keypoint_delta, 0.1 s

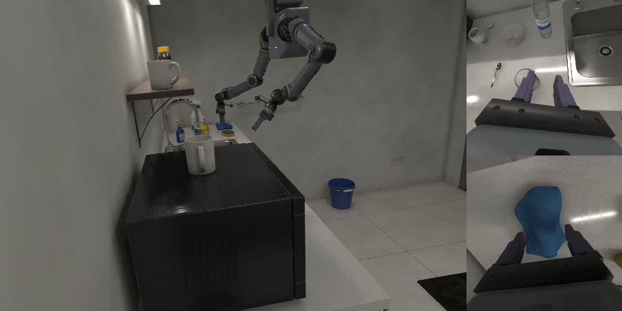R -132 538 2654, 0 100 0, 17 0 -99, 80. L 87 389 1713, -67 70 -26, -3 31 95, 40. Base. Camera 1509, -2 30 95, 100 8 0

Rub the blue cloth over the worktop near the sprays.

R504460492500500500500500500 L500500500 B500500500
